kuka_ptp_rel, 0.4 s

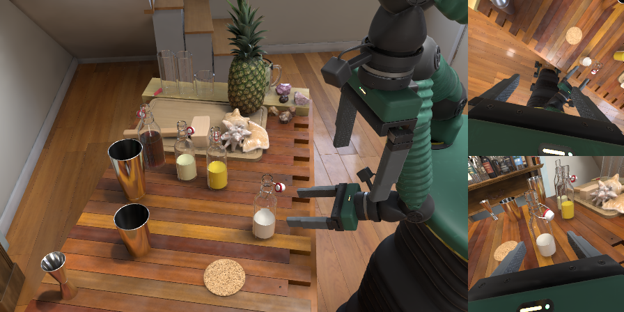R joints -26 48 26 137 79 -86 -2, 427 -118 1120, 76 -52 -39, -56 -83 0, 89. L joints -14 11 2 72 0 98 16, 442 90 1443, 0 0 -100, 0 -100 0, 110. Torso joints 830. Base. Camera 722 471 1830, -17 -74 -65, -97 23 0

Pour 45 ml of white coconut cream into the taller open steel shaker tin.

R: PTP_REL {A1 1.07, A2 0.82, A3 -1.51, A4 -1.06, A5 -2.32, A6 0.88, A7 -0.51}
L: PTP_REL {A1 -0.01, A2 0.10, A3 0.00, A4 -0.11, A5 -0.01, A6 0.03, A7 0.01}
